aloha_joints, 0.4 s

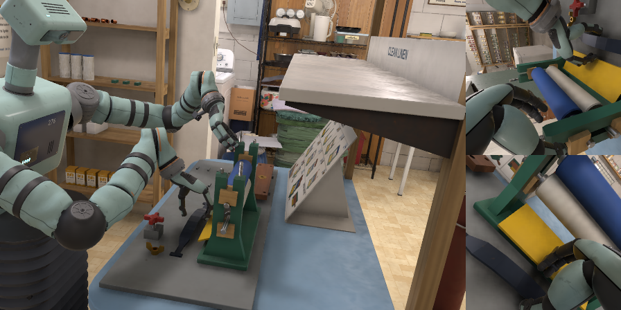R joints 78 25 -53 106 76 -131 124, 537 13 51, 6 0 -100, 100 -3 6, 43, tips 12 12 105, 17 67 105, 3 67 105. L joints 71 55 -24 108 96 -79 -27, 605 130 212, 73 -3 -68, 3 100 -1, 44, tips 13 -13 104, 18 -74 105, 3 -66 105. Torso joints 155. Base. Camera 745 -881 504, -13 94 -30, 98 16 8
[1.233, 0.964, -0.415, 1.888, 1.684, -1.382, -0.478, 0.55, 0.013, -0.013, 0.104, 0.018, -0.074, 0.105, 0.003, -0.066, 0.105, 1.353, 0.436, -0.924, 1.842, 1.329, -2.286, 2.160, 0.53, 0.012, 0.012, 0.105, 0.017, 0.067, 0.105, 0.003, 0.067, 0.105, 0.155, 0.000, 0.000, 0.000]

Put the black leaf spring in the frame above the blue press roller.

[1.299, 1.020, -0.411, 1.934, 1.761, -1.429, -0.391, 0.50, 0.013, -0.012, 0.104, 0.017, -0.066, 0.105, 0.004, -0.066, 0.105, 1.335, 0.435, -0.934, 1.839, 1.295, -2.259, 2.144, 0.53, 0.012, 0.011, 0.105, 0.018, 0.066, 0.105, 0.003, 0.067, 0.105, 0.155, 0.000, 0.000, 0.001]
